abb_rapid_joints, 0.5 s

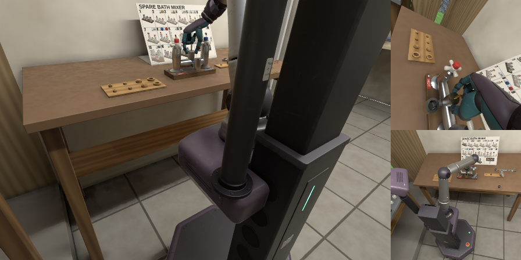R joints 16 25 -18 81 46 75 -95, 544 -137 944, 0 0 -100, 64 77 0, 13, tips 9 28 124, 21 68 125, 7 45 69, -9 41 63, -22 40 57. Torso joints 512. Base. Camera -275 412 1151, 68 -50 -53, -56 -83 5
MoveAbsJ [16.5,25.1,-17.8,81.2,46.4,74.9,-95.3], vmax, fine, tool0;
g_MoveTo 12.7;
Set_thumb [8.7,28.5,124.4];
Set_index [20.6,67.8,125.3];
Set_middle [6.5,44.6,69.1];
Set_ring [-9.5,41.0,62.9];
Set_little [-21.6,39.8,56.7];
Set_torso [512.2];
Set_base [0.0,0.0,0.0];

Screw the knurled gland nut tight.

MoveAbsJ [16.4,25.1,-17.8,81.4,46.4,74.7,-95.3], vmax, fine, tool0;
g_MoveTo 20.4;
Set_thumb [13.9,22.8,124.0];
Set_index [15.3,72.7,124.9];
Set_middle [6.5,44.6,68.3];
Set_ring [-9.5,41.0,63.0];
Set_little [-21.4,39.8,56.9];
